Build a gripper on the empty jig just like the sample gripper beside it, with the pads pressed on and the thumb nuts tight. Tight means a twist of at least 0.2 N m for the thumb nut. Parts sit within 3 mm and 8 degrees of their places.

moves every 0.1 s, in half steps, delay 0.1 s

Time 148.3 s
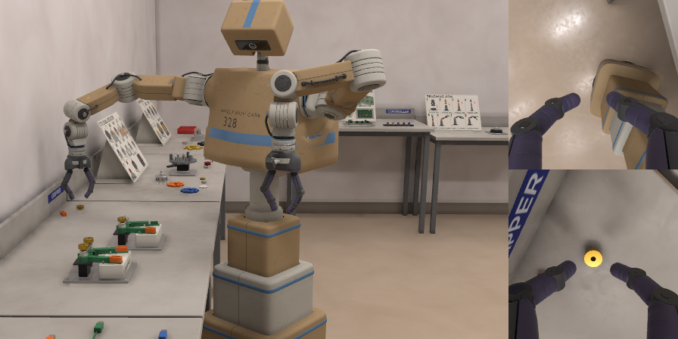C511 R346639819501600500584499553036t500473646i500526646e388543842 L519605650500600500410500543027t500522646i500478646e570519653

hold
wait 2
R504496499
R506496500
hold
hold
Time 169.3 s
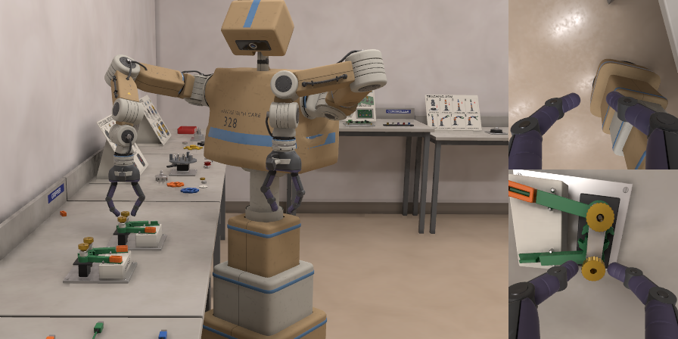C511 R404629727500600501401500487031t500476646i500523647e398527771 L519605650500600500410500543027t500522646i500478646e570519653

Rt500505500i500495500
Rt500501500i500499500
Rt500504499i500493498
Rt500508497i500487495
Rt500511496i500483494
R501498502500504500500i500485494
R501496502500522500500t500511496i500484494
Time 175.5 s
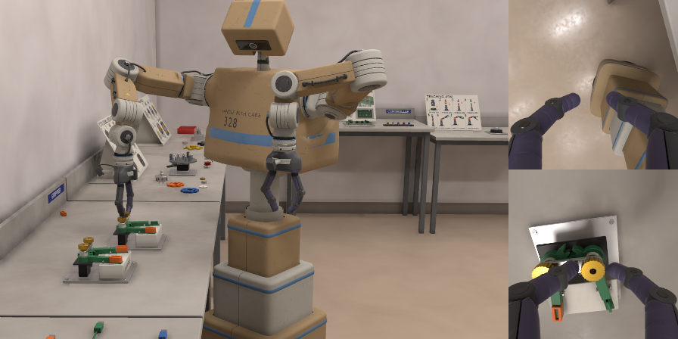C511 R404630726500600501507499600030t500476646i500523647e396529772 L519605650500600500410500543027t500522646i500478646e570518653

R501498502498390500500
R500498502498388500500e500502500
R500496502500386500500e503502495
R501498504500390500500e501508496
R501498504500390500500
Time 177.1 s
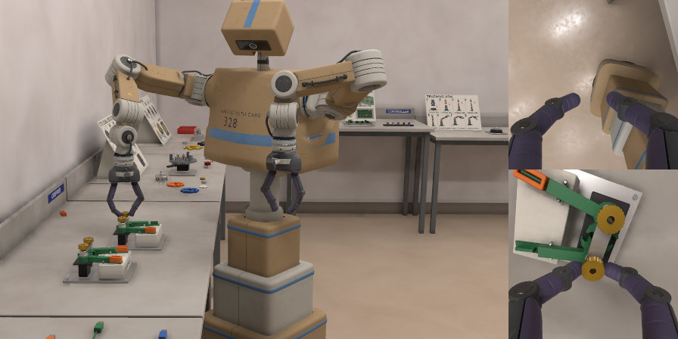C511 R404630727499600501403499475020t500481645i500518646e398526770 L519605650500600500410500543027t500522646i500478646e570519653

R501496502500546500500
R501496502500576500500
R500496502500598500500
R499498504500608500500
R499498504500612500500
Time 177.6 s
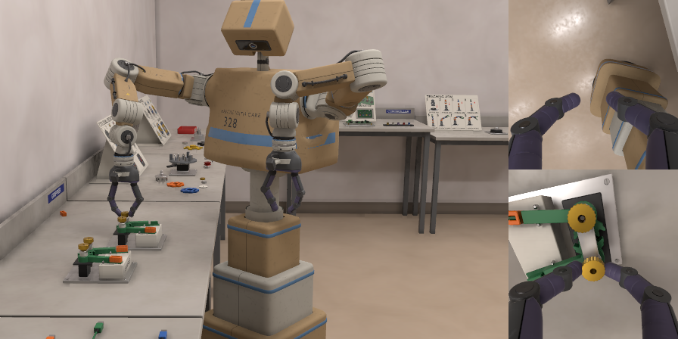C511 R404630727500600501405500532020t500481646i500518647e397529772 L519605650500600500410500543027t500522646i500478646e570519653

R499498504500614500500
R500498502500614500500
R501498502500612502500
R499498504500610502500
R499496504500612500500e498516501
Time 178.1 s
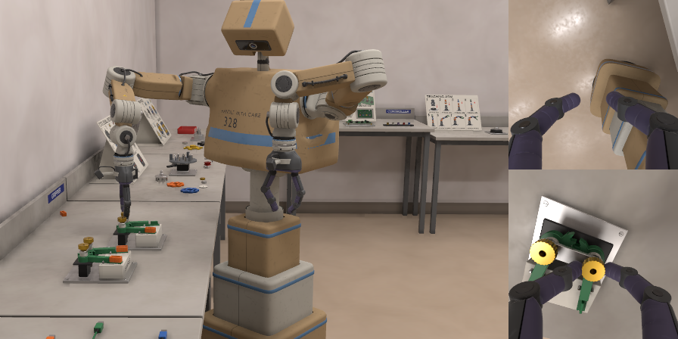C511 R404630727500600500477500597020t500481646i500518647e394535773 L519605650500600500410500543027t500522646i500478646e570519653

R499498504500610500500
R501498504500612500500e503500497
R499498504500610500500
R499498504500612500500e505496495
R499498504500614500500
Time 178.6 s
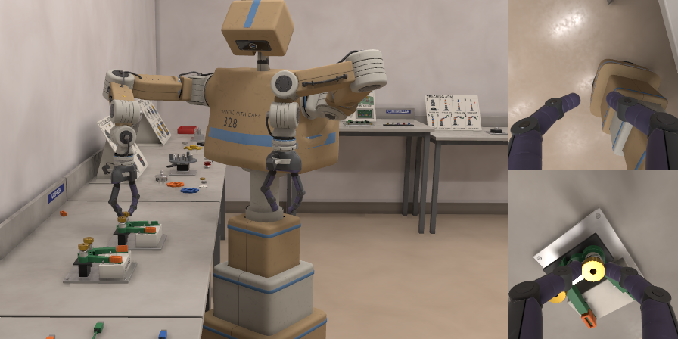C511 R404630726500600500569500572020t500482646i500518647e394537774 L519605650500600500410500543027t500522646i500478646e570519653

R501496504500610500500e503498497
R501498504500612500500
R501498504500612500500e503494495
R501498504500612500500
R501498504500612500500e501496496
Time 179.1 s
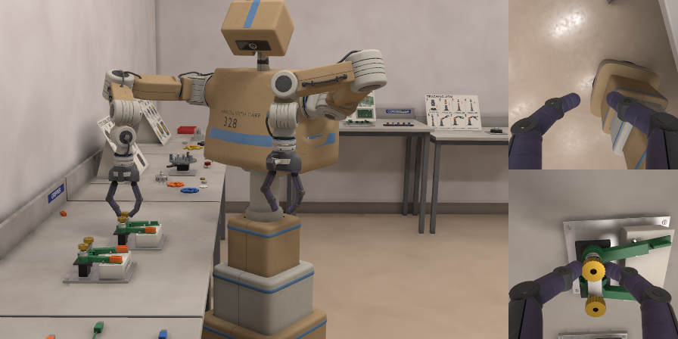C511 R404630727500600500596500471020t500482646i500518647e394537774 L519605650500600500410500543027t500522646i500478646e570518653

R501498504500612500500
R501496502500610500500e505500495
R501498502500610500500e501500496
R501498504500610500500e503500497
R501498504500612500500e503502497
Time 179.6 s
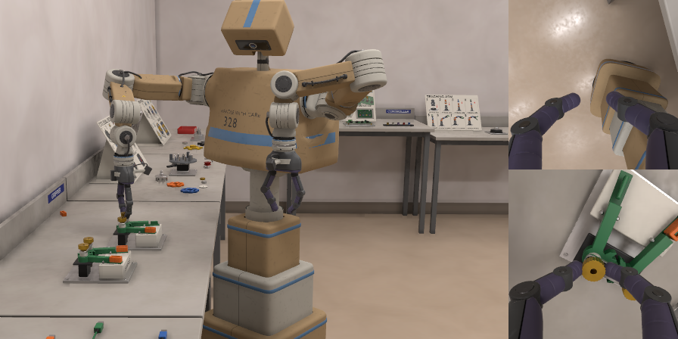C511 R404630727500600500538500407020t500482646i500518647e394537774 L519605650500600500410500543027t500522646i500478646e570519653

R501498502500614500500
R501498502500610500500e503500495
R499498504500590500500
R501498502500564500500t500508497i500487495
R501498502498538500500t500503499i500496499
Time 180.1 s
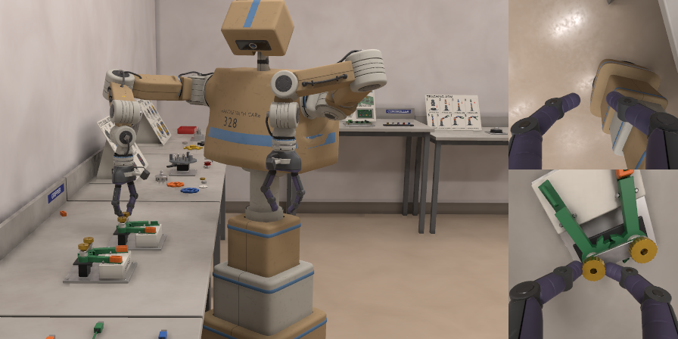C511 R404630727500600501451501413020t500482646i500518647e394537774 L519605650500600500410500543027t500522646i500478646e570518653

Rt500499500i500501500
Rt500497500i500503500
R500496502500496500500t500496500i500504500
R500496502500476500500
R500496502500450500500
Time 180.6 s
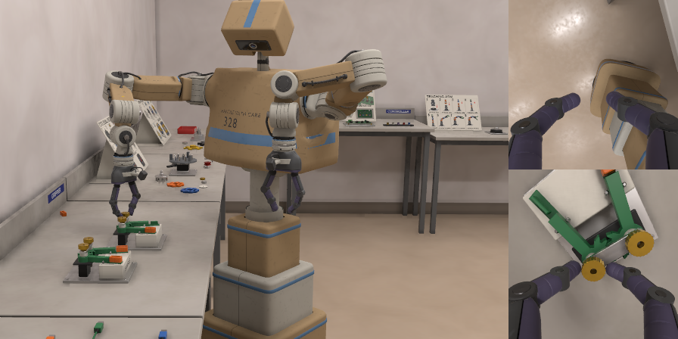C511 R404630727500600500444500417028t500478646i500522647e393538774 L519605650500600500410500543027t500522646i500478646e570519653

R501498504500420500500t500499500e506486493
R501498504500398500500
R501496502500386500500t500499500
R501496502500386500500e511476488
R501498502500382500500
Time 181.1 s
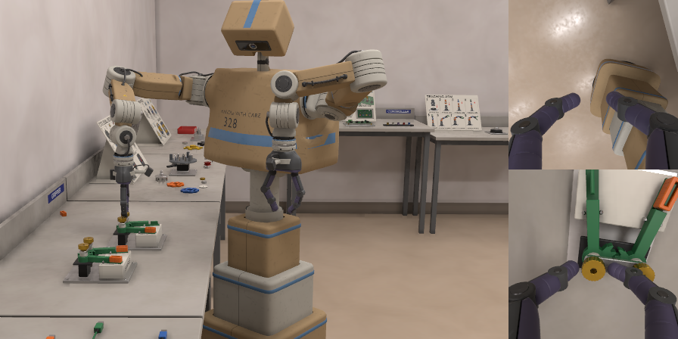C511 R404630727500600501521501402031t500476646i500523647e394535773 L519605650500600500410500543027t500522646i500478646e570519653

R499498504500382500500
R501498504500384500500
R500496502500384500500
R501498502500384500500e503496497
R500498502500384500500e500504498
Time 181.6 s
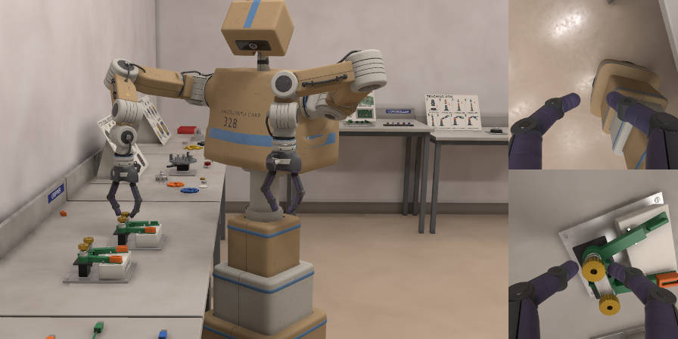C511 R404630727500600501595501470031t500476646i500523647e397529772 L519605650500600500410500543027t500522646i500478646e570519653

R499498504500384500500
R501496502500384500500e503502495
R501496502500382500500e501506496
R501498504500382500500
R499498504500384500500e500504498
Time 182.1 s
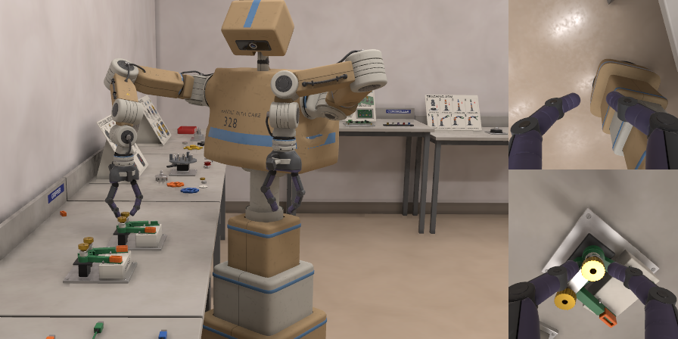C511 R404630727500600500574500567031t500476646i500523647e396530772 L519605650500600500410500543027t500522646i500478646e570519653

R501498502500382500500
R501498502500384498500e500504498
R500496502500384500500
R499498504500384500500e500504498
R501498502500386500500
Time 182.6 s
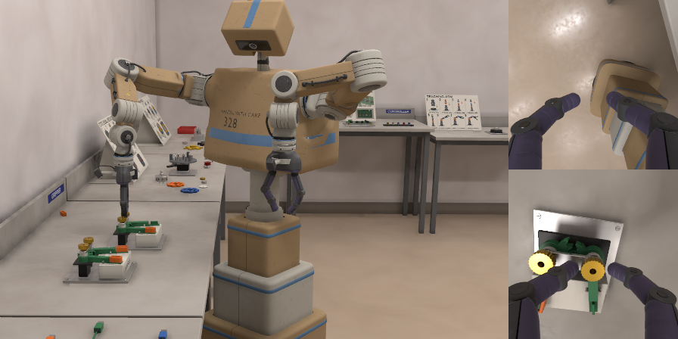C511 R404630727499600501479499598031t500476646i500523647e397529771 L519605650500600500410500543027t500522646i500478646e570519653

R501498504500384500500e498504501
R500498502498382500500e498504501
R501498504500382498500e498504501
R501498504500386500500
R501498502500408500500
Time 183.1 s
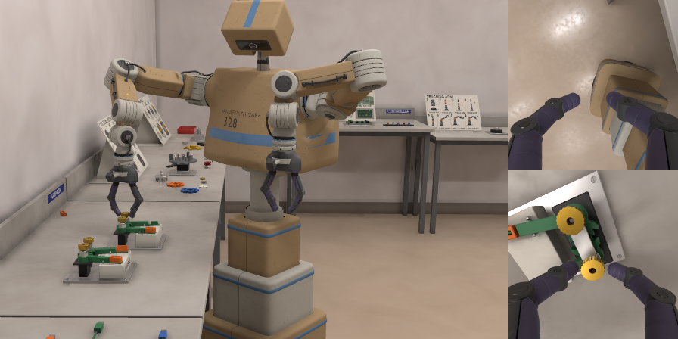C511 R404630727500600501405500531031t500476646i500523647e396529772 L519605650500600500410500543027t500522646i500478646e570519653

R500498502500434500500t500505500i500494500
R500496502500462500500
Rt500505500i500494500
Rt500501500i500497500
Rt500504498i500493497
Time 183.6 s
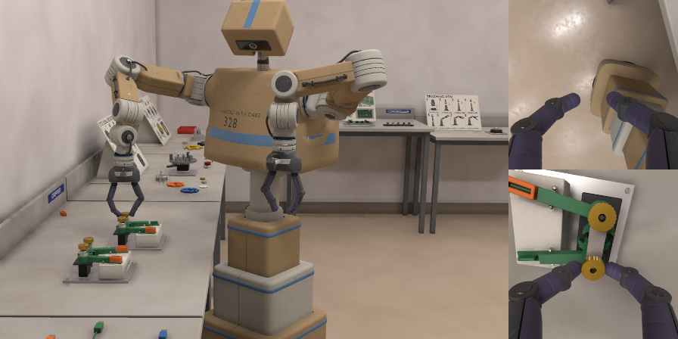C511 R404630727500600500401500489023t500480646i500519647e398527771 L519605650500600500410500543027t500522646i500478646e570519653

R500498502500500500500t500508497i500487495
Rt500511496i500483493
hold
Rt500514495i500480492
R501498502498504500500t500524489i500467482
R501498502498510500500t500531483i500457472
R501496502500530500500t500531483
R500496502500550500500i500456471
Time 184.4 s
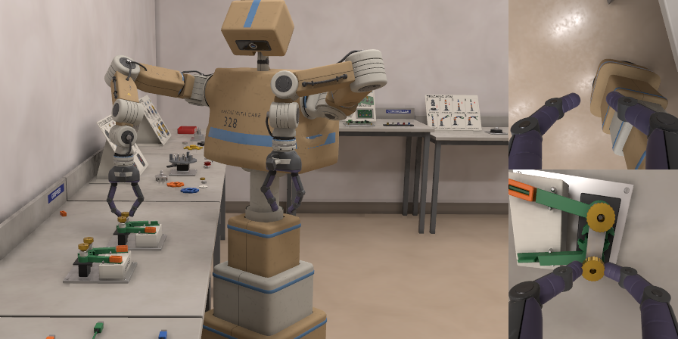C511 R404630727500600500400500493019t500482645i500517646e397527771 L519605650500600500410500543027t500522646i500478646e570519653

R500496502500562500500
R499496504500564500500
R500496502500564500500
R500496502500564500500
R501496502500562500500
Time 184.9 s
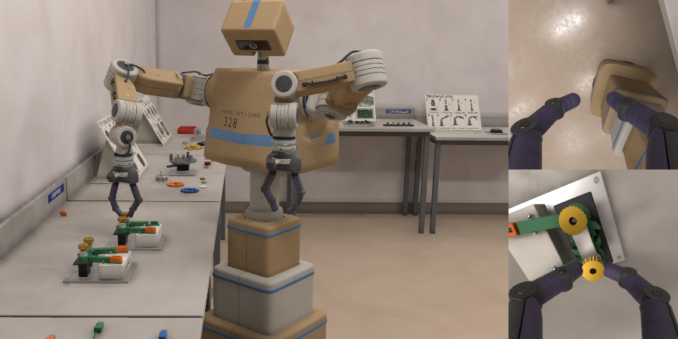C511 R404630727500600501409500542018t500482645i500517646e396530772 L519605650500600500410500543027t500522646i500478646e570519653

R500496502500564500500
R500496502500564502500
R501496504500564502500
R501496504500562500500
R500496502500562500500
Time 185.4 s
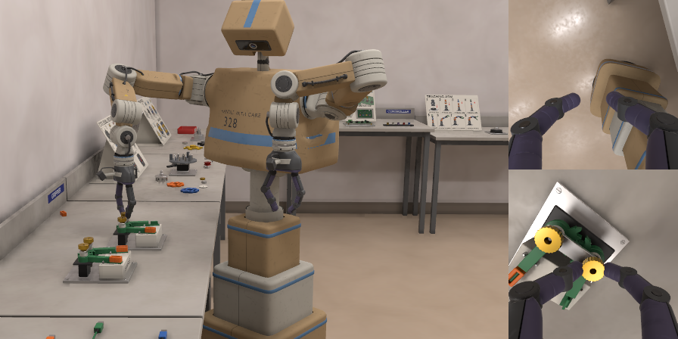C511 R404630727499600501447499585018t500482645i500517646e395534773 L519605650500600500410500543027t500522646i500478646e570519653

R499496504500562500500
R499496504498564500500
R499496504500564500500
R500496502500564500500
R500496502500564502500e499504498
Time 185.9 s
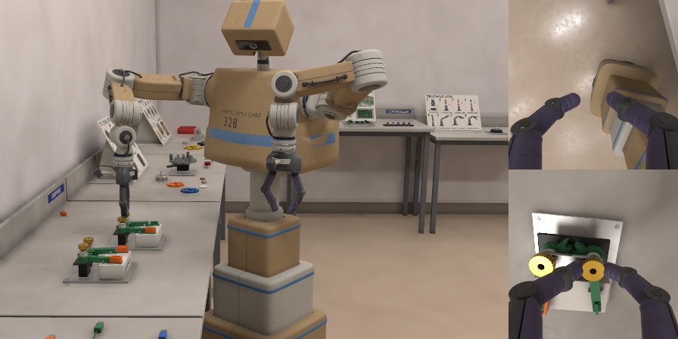C511 R404630727500600500500500600018t500482645i500517646e394537774 L519605650500600500410500543027t500522646i500478646e570519653

R499496504500562502500
R499496504500562500500e505494495
R499496504500562500500
R499496504500564500500
R499496504500562500500e500498498
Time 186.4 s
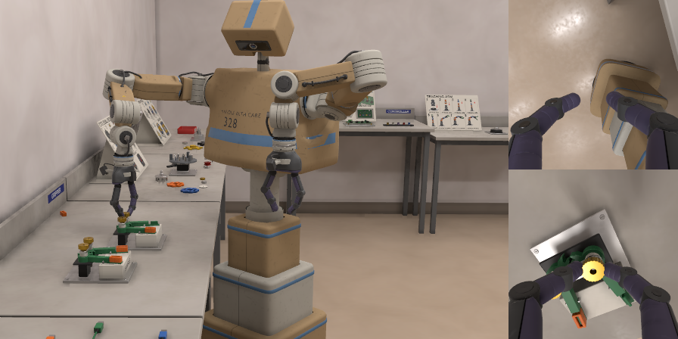C511 R404630727500600500558500581018t500482645i500517646e394538774 L519605650500600500410500543027t500522646i500478646e570519653

R499496504500562500500e503490495
R499496504500564500500
R499496504500562500500
R499496504500562502500e500504498
R501496504500562502500e503496497
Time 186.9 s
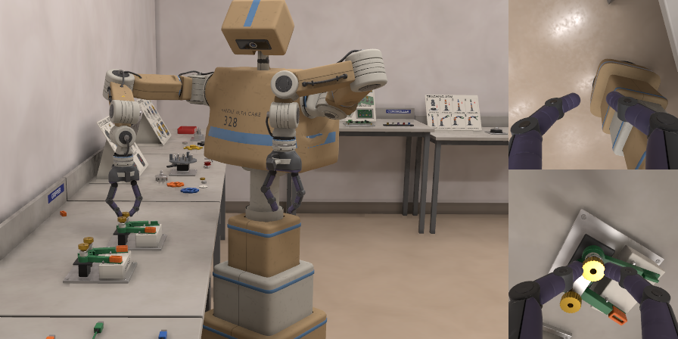C511 R404630726500600500593500537018t500482645i500517646e394538774 L519605650500600500410500543027t500522646i500478646e570518653

R501496504500562500500
R499496504500564500500e499502498
R499496504500564500500e503492495
R501496504500562500500
R501496504500562500500
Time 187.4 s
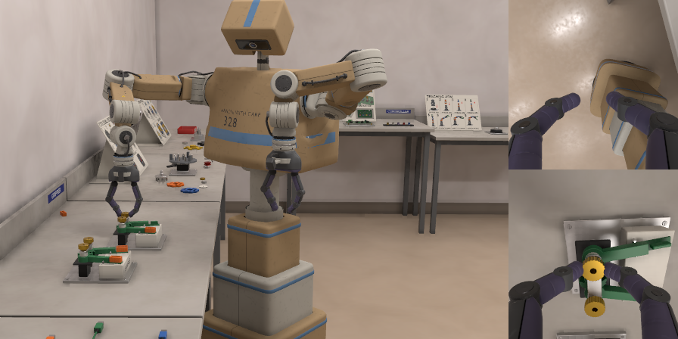C511 R404630726500600500599500487018t500482645i500517646e394537774 L519605650500600500410500543027t500522646i500478646e570518653

R499496504500562500500
R501496504500564500500e505496495
R501496504500566500500
R501496504500562500500
R499496504500548500500
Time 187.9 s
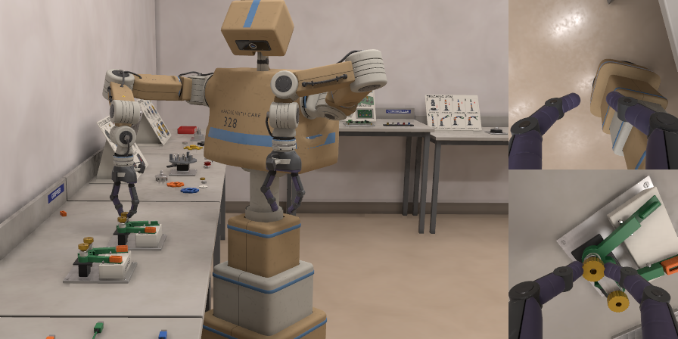C511 R404630727500600500577500436018t500482645i500517646e394537774 L519605650500600500410500543027t500522646i500478646e570519653

R500496502500532500500
R501498502500490500500
hold
hold
hold
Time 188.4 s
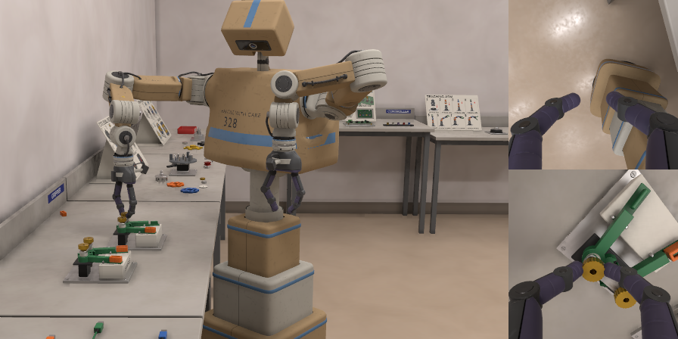C511 R404630727500600500568500427018t500482645i500517646e393538774 L519605650500600500410500543027t500522646i500478646e570519653

hold
Rt500519492i500471486
Rt500503499i500494499
Rt500498500i500501500
Rt500497500i500503500
R499498504t500496500i500504500
R499496504i500503500
R499492504t500499500i500503500
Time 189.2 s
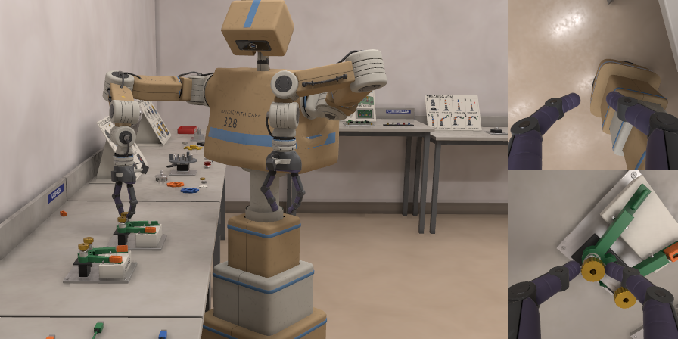C511 R404630727500600501568500426028t500477646i500521647e393538774 L519605650500600500410500543027t500522646i500478646e570519653

R501486502t500499500i500503500e503484497
R501476504e502470500
R496468507498496500500i500499499e503468503
R482470522498486500500t500503499i500493498e490474524
R464476542500474500500t500499500i500499500e482480539
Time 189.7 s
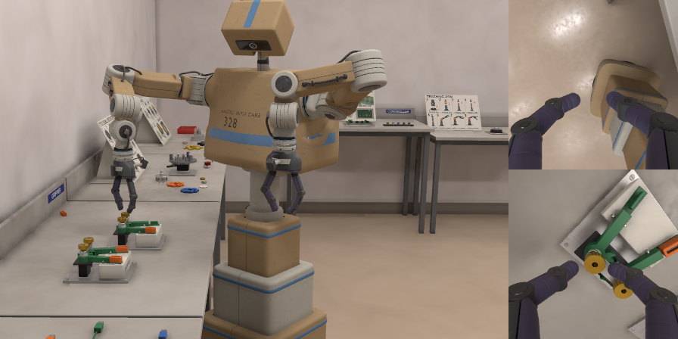C511 R403625728500600500571500429029t500477645i500522646e393532777 L519605650500600500410500543027t500522646i500478646e570519653

R442490564508460494500t500504499i500493498
R426504580517448490500t500498501i500501501
R418516586522440487500t500503500i500495499
R418520588525438490500t500499501i500504501
R415522592527436492500
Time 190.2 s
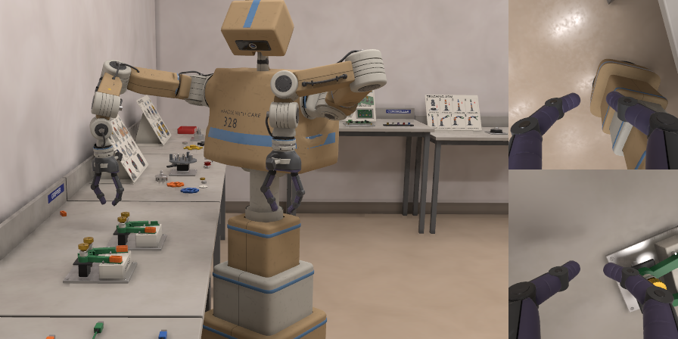C511 R386626745506599512593499462023t500478645i500518646e389531784 L519605650500600500410500543027t500522646i500478646e570519653

R417520590528438497500i500504501
R416522594529436499500
R418522593528436503500
R419522591527436507500e496528501
R419522591527436509500e487536517
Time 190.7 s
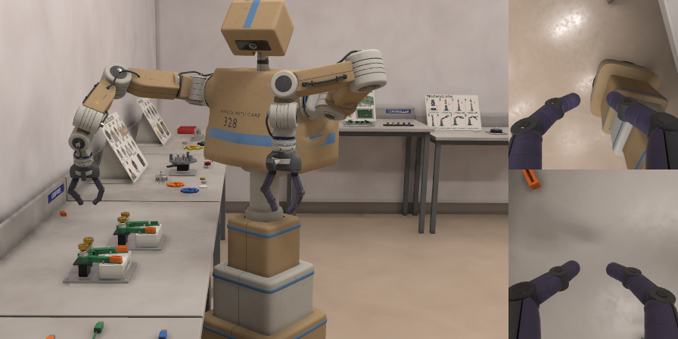C511 R364632769494593537599499517028t500477646i500522646e390534782 L519605650500600500410500543027t500522646i500478646e570519653

R421524591526438513500e484538531 Le496500499
R423524590525440515500e480536546 Le494502499
R437524575515450512500e479534557
R455520557506462508500e481530559
R473516532501476504500e489520543
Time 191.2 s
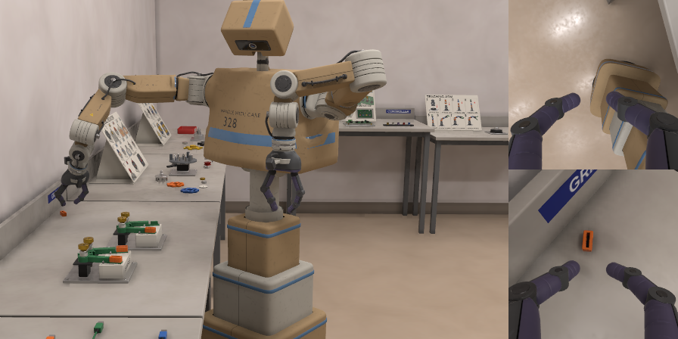C511 R344638791467584544579499561028t500477646i500522646e385542792 L519605650500600500410500543027t500522646i500478646e570519653

R488510514500488502500e496516517
Re499512504
R502498500
hold
hold
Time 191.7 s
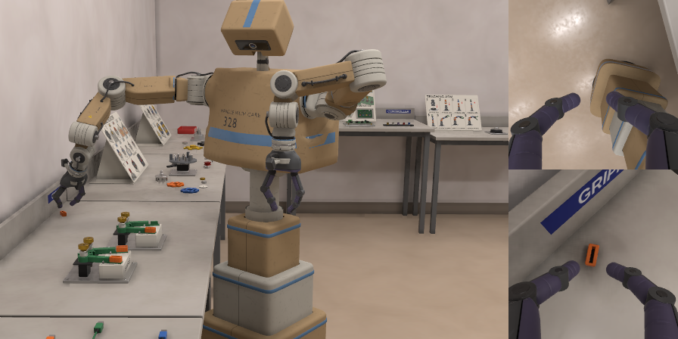C511 R341640793463583541574500568028t500477646i500522646e383545799 L519605650500600500410500543027t500522646i500478646e570519653

hold
hold
hold
R502496499
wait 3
R501502504
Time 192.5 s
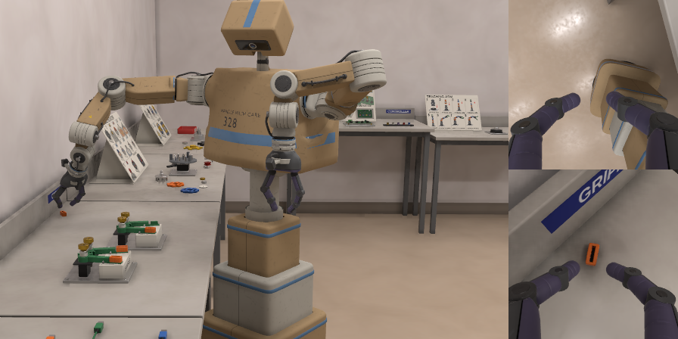C511 R341640793463583541574500567028t500477646i500522646e383545799 L519605650500600500410500543027t500522646i500478646e570519653

R498508508
R493516511e501522504
R491520512e501528504
R488524515501498502500e502530500
R488522514e502530500
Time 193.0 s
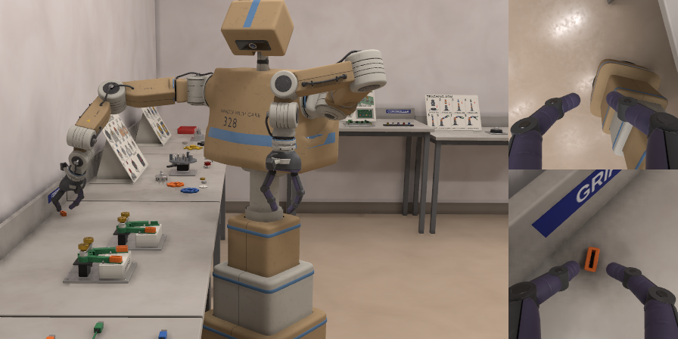C511 R339644795463583541574500567028t500477646i500522646e383548800 L519605650500600500410500543027t500522646i500478646e570519653

R493516511
R496512509t500505500i500495500
hold
Rt500505500i500495500
Rt500505500i500495500
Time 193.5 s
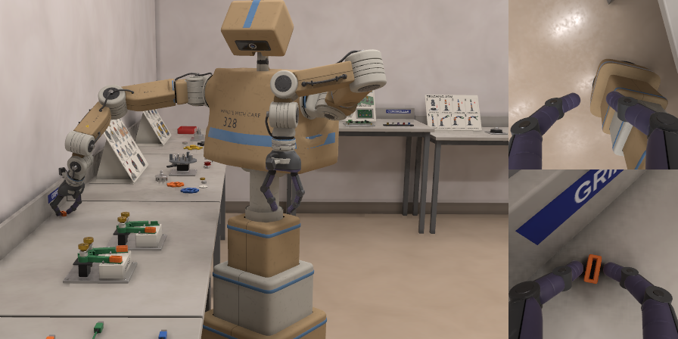C511 R337648797462583541573500568020t500482646i500518646e384553801 L519605650500600500410500543027t500522646i500478646e570519653

Rt500505500i500495500
Rt500505500i500495500
Rt500501500i500499500
Rt500504498i500494497
Rt500507497i500488495
